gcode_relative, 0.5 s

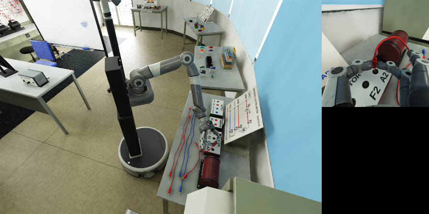R 480 -533 110, 2 -94 -34, -100 0 -6, 6, tips 0 -18 157, 30 95 176, 0 11 160, -30 95 176. Base. Camera -4 -1007 1062, 16 70 -70, 97 -25 -3

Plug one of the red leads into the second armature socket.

G91 G1 X-1.0 Y-6.5 Z-7.2 A-0.2 B0.0 C0.1 S0.0
M100 (thumb) 0.0 -7.2 5.1
M100 (index) 0.0 -2.7 0.9
M100 (middle) 0.0 11.2 9.2
M100 (ring) 0.0 -2.7 0.9
